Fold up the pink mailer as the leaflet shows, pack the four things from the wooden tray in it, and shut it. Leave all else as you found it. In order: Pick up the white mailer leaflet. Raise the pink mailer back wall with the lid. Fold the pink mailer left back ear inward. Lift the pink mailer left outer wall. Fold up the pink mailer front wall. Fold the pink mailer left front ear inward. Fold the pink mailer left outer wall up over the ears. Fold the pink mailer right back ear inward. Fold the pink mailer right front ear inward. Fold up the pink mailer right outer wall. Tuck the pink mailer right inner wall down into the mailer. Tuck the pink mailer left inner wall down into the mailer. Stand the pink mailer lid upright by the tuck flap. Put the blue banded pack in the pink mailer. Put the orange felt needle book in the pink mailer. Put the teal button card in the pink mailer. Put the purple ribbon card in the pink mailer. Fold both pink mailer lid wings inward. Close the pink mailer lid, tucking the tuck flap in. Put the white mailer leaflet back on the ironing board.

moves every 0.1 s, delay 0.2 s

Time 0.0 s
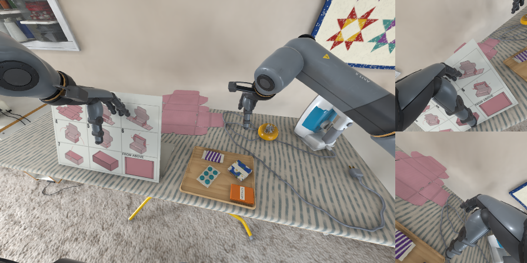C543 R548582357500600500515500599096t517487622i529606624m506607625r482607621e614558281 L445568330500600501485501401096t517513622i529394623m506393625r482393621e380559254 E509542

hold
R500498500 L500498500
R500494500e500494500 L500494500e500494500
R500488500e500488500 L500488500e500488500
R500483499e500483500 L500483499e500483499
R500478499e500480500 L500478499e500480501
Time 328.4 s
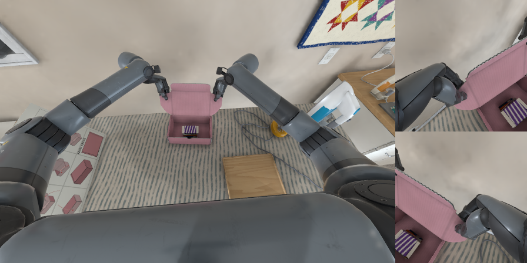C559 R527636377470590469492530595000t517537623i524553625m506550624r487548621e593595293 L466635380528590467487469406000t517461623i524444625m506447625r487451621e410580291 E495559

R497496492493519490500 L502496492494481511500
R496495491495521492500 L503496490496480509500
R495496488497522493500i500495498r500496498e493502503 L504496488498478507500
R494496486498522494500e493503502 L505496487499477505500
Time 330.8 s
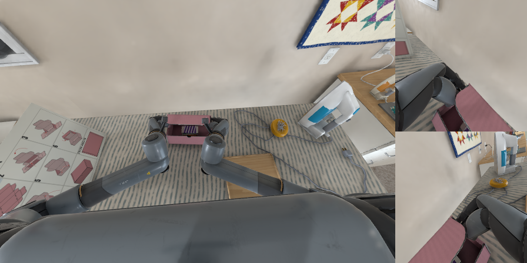C559 R521643344459552575590510543001t517535624i524553625m506552625r487548621e592618250 L470642347546553572587490452002t516462624i524443625m506445626r487451622e406610240 E495559

hold
R496506502
R496505502499498500500
hold
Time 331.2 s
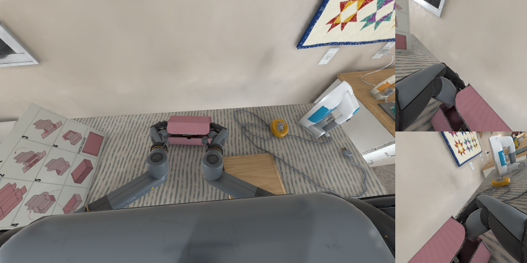C559 R521646342458541581590504544002t517535624i524554626m506552625r487547620e590619244 L470646344546541579587496451002t517462624i524443625m506444626r487451622e410613233 E495559

R496505501
L505502501499502500500t502490497i500506498m500506498r500502499
L503502500499503501500t501497499i500502499m500502499r500501500e500500497
L501502499499504503500t500501500i500499500m500499500r500499500e500499493
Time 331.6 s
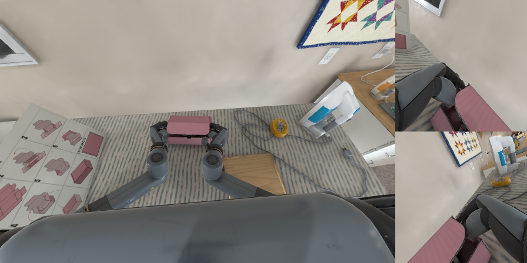C559 R521646342458541581590503544002t517535624i524554626m506552625r487547620e590619243 L470646344546541579587496451002t517462624i524443625m506444626r487451622e410613233 E495559

L500502499499504503500t500501500i500499500m500499500r500498500
L499502500500502502500t500502500i500499500m500498500r500498500e502501494
L499502501500501501500t500502500i500498500m500498500r500498500e504503495
L500501500t500506500i500495500m500493499r499493500e503502495
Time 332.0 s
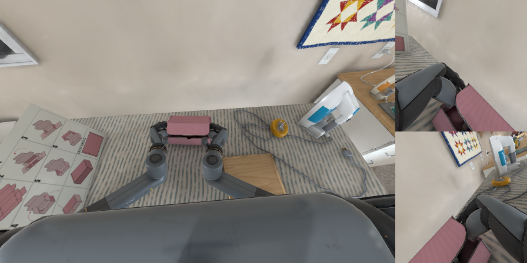C559 R520647341458541581589503545001t517535624i524553626m506552625r487547620e589619243 L470646343547542577585500448006t517464624i525441625m506443626r487449622e410613230 E495559

L501501489t500509500i501492500m500492499r499488499e506502482
L500500478t500503499i500498499m500499499r499493499e510502468
L495498477500501503500t500505499i501495499m500497499r499492500e508499467
L490496483500502506500t500507500i501492500m500492500r499490500e503495474
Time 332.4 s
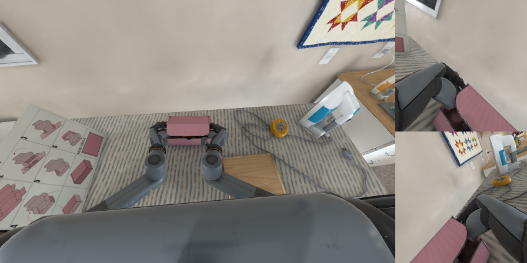C560 R520647341458541581589503545001t517535624i524553625m506551625r487547621e589619243 L470647339548543577585500447019t516471624i525434625m506436625r486440621e413614222 E495559

L482493494500503509500t500513500i501487500m500486500r499485500e493492486
Rt502512496i500494497 L476490503500503512500t500515500i501486500m500485500r499489500e483488497
L473489506500504514500t500514500i501488500m500486500r499486500
L475488507499505515500t501500500i500502500m500501500r500499500
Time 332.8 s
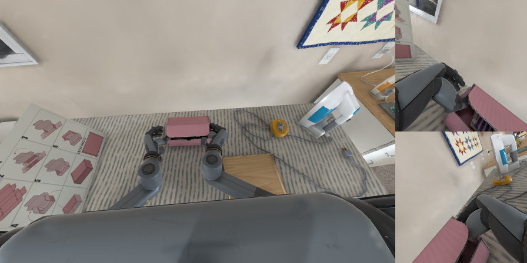C559 R520647342457541581589504545000t517535624i524553625m506551625r487547621e589619243 L464644334545548575583509444039t517480624i526424624m506426625r485427621e410610216 E495559

L486484505494509517500t500501500i500501500m500499500r500496500
L497481505488513521500t500505500i500495500m500494500r499493500e471480521
L503480504486515523500t500508500e469476532
L503481504485515524500
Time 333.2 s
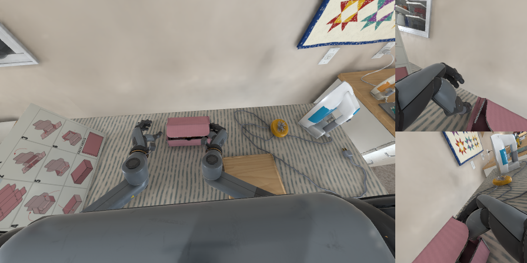C559 R520647341457541580589504546000t517535623i524553625m506551625r487548621e589619243 L456638336540563567571524434051t517487624i527420625m506420625r484420621e399603221 E495559

L503481504484515524500
L504482503484516524500
L507482503484516524500
L513484504484516523500e495483548
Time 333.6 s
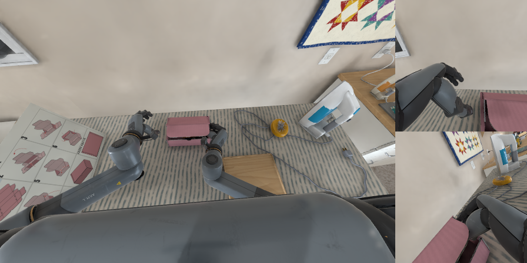C559 R520647341457541580589504546000t517535623i524553625m506551625r487548621e589619243 L457630337525588541544528415065t517494624i527413625m506413625r484413621e389592237 E495559

L530490504483517516500
L548496505481517509500
L560499505480517506500
L560502504481516505500
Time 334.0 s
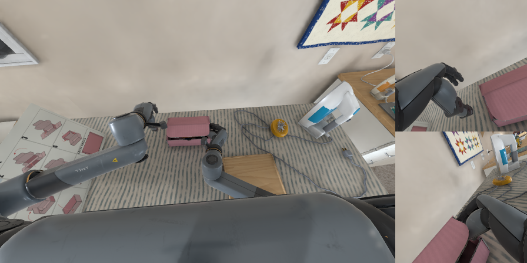C559 R520647341457541580589504546000t517535623i524553625m506551625r487548621e590619243 L466626338505599514515513402065t517494624i527413625m506412625r484413621e393590260 E495559

L538512502488510503500e527504533
L513521501e509504507
L499516500e500504496
L497506499
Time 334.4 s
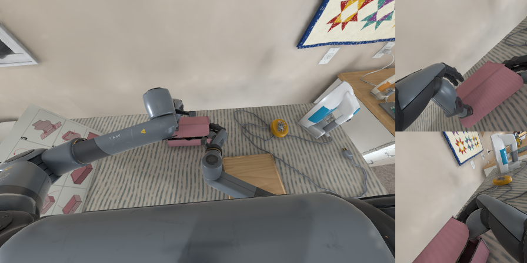C560 R519647341457541580589504546000t517535623i524553625m506551625r487548621e589619243 L485629338498600491496491401065t517494624i527413625m506412625r484413621e404593275 E495559

hold
hold
hold
hold
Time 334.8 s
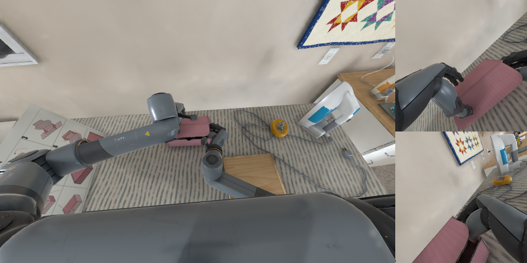C559 R520647341457541580589504546000t517535623i524553625m506551625r487548621e590619243 L485632338499600491496491400065t517494624i527413625m506412625r484413621e405594275 E495559

L499504497500497499500
R500501500499499500500t501509497i500496498m500497498r500499499 L499508495500495499500
R498501500500495499500t500503499i500498499m500499499r500499500e503499495 L499509494500494500500
R497500500500491497500t500499500i500501500m500501500r500501500e505498491 L499508494500494500500
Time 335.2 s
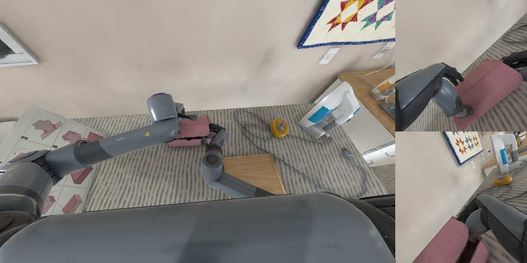C559 R520647341457541580589504546000t517535623i524553625m506551625r487548621e590619243 L485633337500600491499491400065t517494624i527413625m506412625r484413621e405595274 E495559

R498499499500493497500t500499500i500501500m500501500r500502500 L500506495500496500500
R500499500500497498500t501498500i500501500m500502500r500503500
Rt501498500i500502500m500503500r500503500
R500499498499500499500t500495500i501507500m500507500r499507500
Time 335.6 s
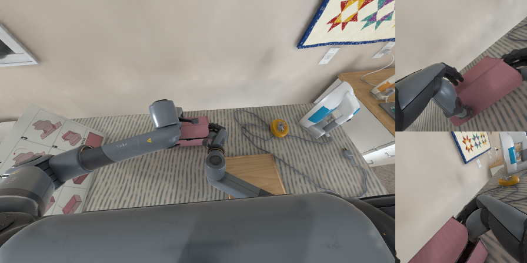C559 R519647341451542576584500554004t517533623i524555625m506552625r487549620e591618241 L485635335501600491506491401065t516495623i527413625m506412625r484413621e405597272 E495559

R500500487t500491500i501511500m500511500r499514500 Lt501500500
R501500477t500496500i500504500m500505500r499512501
R505498477500499498500t500492500i501505500m500507500r499510501
R510495483500498495500t501487499i501508500m500510500r499510500 Lt502498500
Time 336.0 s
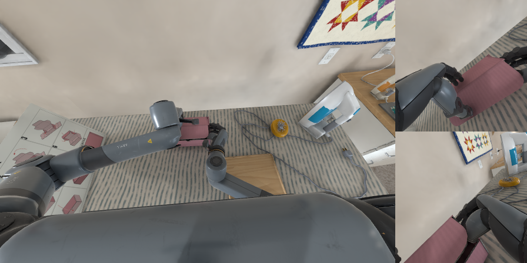C560 R519647337451543576584500554019t517527623i525563625m506561624r486559620e593617237 L485636335501600491506491401067t516496623i527413625m506412625r484413621e406597272 E495559

R518492494500498490500t500486500i501514500m500514500r499510500
R524489503500497487500t500486500i502517500m500515500r499515500 Lt501498500
R526488507500496487500t500490500i501513500m500514500r499513500 L500501501502500500500
R525489507500494486500t500503500i500500499m500501500r500503500e525483506 L501502500505500501500
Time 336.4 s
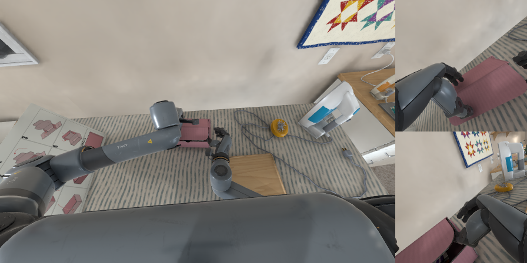C559 R525644332454548574582491557044t517514623i526574625m506574625r485572621e600613234 L485636335501600491506491401065t518494623i527413625m506412625r484413621e406597272 E495559

R517494506498487486500t500504500i500498500m500499500r500501500e530477511 L500502498506500501500t500498501
R508500506496480487500t500505500r500499500e533471515 L500502499505500500500
R504503506494476487500e532468519 L500503500505500500500
R503503506494475486500e529466521 L500503500505500500500t499500500
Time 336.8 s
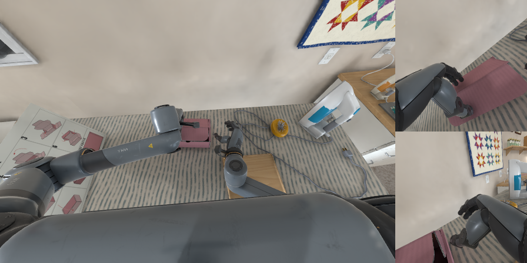C559 R534642334454559566568476569051t517512623i527580625m506580625r484580621e612603239 L485636335500600498506498400064t518493624i527413625m506412625r484413621e405597271 E495559

R502502506494475486500e525465523 L500502500503500500500
R502503506494475487500e521464525
R502503506494475487500e517464527
R501503507494475486500e513465530
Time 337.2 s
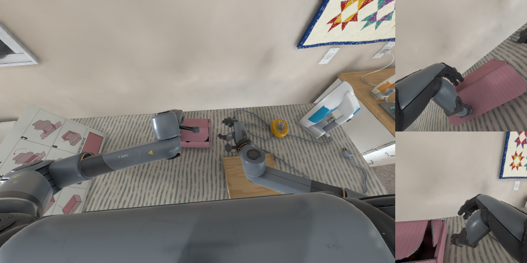C559 R534644336448575541532473591050t517513623i527580625m506580625r484580621e624588249 L485637335500600503506503400064t517493624i527413625m506412625r484413621e404598269 E495559

R500503506494475486500e509464533
R500503506494476487500e505462536 L499500500t500500499
R500503506494476487500e500461539
R499503506494476487500e495466538 Lt500501499
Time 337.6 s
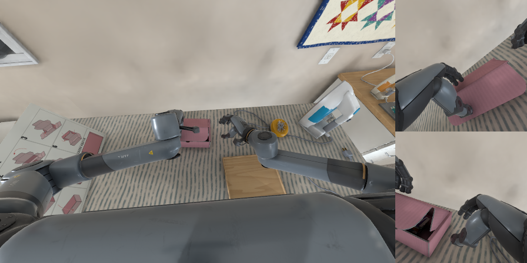C559 R535646337454588514490479597050t517513623i527580625m506580625r484580621e627573263 L485637335500600503506503400064t517493624i527413625m506412625r484413621e404598269 E495559

R490506505495480489500e490477537
R481509502496486492500e486490534
R486506501498493495500e490496521 Lt500500501
R495502500e496498508
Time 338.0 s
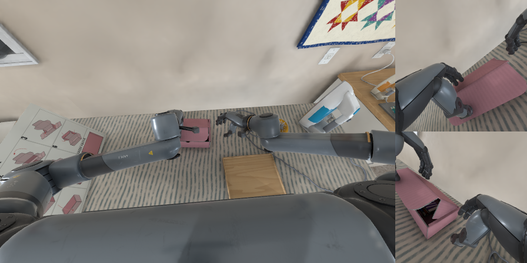C559 R533649339468595494457491590050t517513623i527580625m506580625r484580621e623563279 L485637335500600503506503400065t517494623i527413625m506412625r484413621e404598269 E495559

hold
hold
R494503491500503500500 L499502498503502500500i500501500
R489508485500506500500 L498503496506504500500m500501500
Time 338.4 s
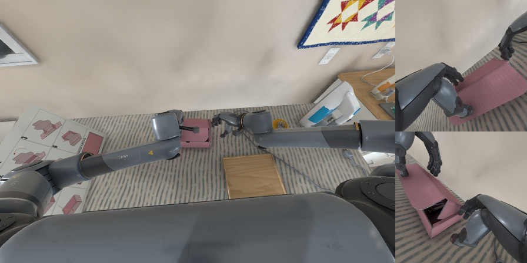C559 R531651339471595492453493588050t517513623i527580625m506580625r484580621e623562281 L485637335500600503506503400064t517494624i527413625m506412625r484413621e404598269 E495559

R490511487500506500500 L497504494507505500500
R493513491 L497504494507505500500t499498500i500503500m500503500r500502500
R497514496500501500500 L499506499509503500500t499496500i500504500m500504500r500504500
R500513499 L500508504512501500500
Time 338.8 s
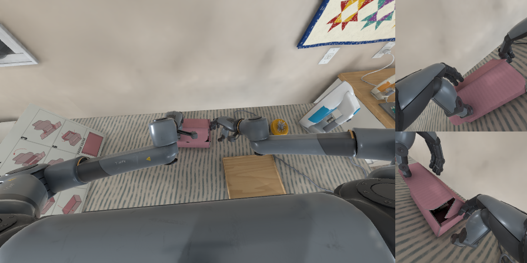C559 R527654334471595494459494591050t517513623i527580625m506580625r484580621e622570278 L484638333500599511500511401064t517494624i527414625m506413625r484413621e401597265 E495559

R501514499 L500509508511500500500t500493500i500504500m500502499
L499509511510500499500t501484499i499509500m500504499r501506500
R500513500 L499509512509500499500t502473497i499514499m500507499e500502497
L499508512509500500500t502470495i499514498m500508499r501506500
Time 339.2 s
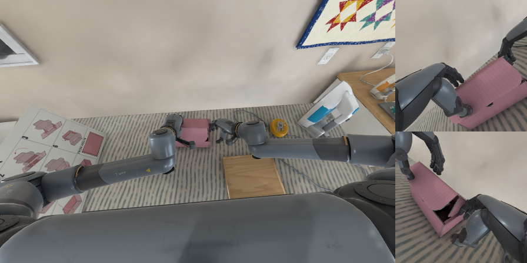C559 R526655335469595496460490591050t517513623i527580624m506580625r484580621e622573278 L484641336500596527498527404057t516492624i527419625m506417624r484417621e400599263 E495559

L499509512510500500500t501483497i499508499m500504500
L499511512510500499500t501488498i499510499m500507500r501507500
L499509509506500500500t500496499i500504500m500505500r501509500
Ri500499501 Lt500501500i500501500m500503500
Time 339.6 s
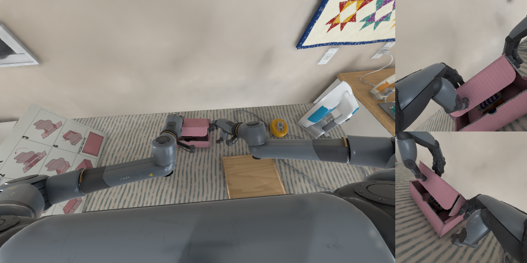C559 R526656335469595497460490591050t517513623i527581624m506580625r484580621e622573278 L484643340501591541498541409031t517474622i526429624m506425624r485423621e401601261 E495559

hold
Lt500497500i500503500m500502500r500504500
Lt500496500i500503500
Lt500498500i500501500m500501500
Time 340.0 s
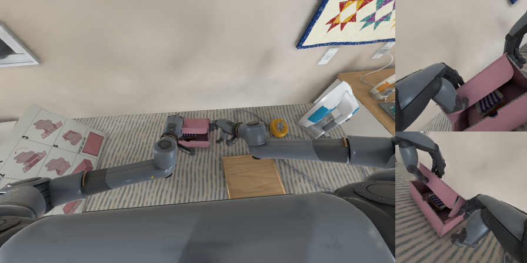C559 R526655335469595497460490591050t517513623i527580624m506580625r484580621e622573278 L484644341501589545497545411030t517476623i526431624m506429624r486432621e401601261 E495559

Ri500499501 Lt500499500
L499504504t500499500i500499500
L498508502501500499500t500499500i500500501r500501500
L498513499502500499500t500501500i500499500m500499500r500499500
Ri500500501 L498515497499500500500i500499500m500498500r500498500
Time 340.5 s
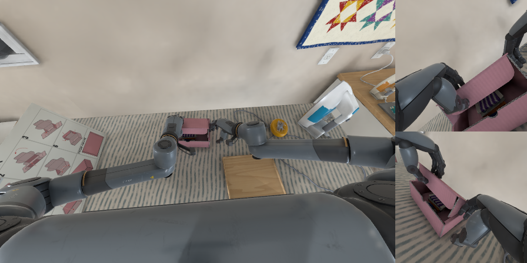C559 R526655335469595497460490591050t517513623i527580624m506580625r484580621e622573278 L484644340501589545497545411030t516478623i526431624m506431624r486434622e401601260 E495559

L498514497495500500500t500498500i500501500m500499500r500499500
L498510496493499500500t500498500i500501500r500499500
L498507495492499500500t500500499i500497500m500497500r500496500
L498505494492500500500t500506500i501489500m500490500r499486499e497497502
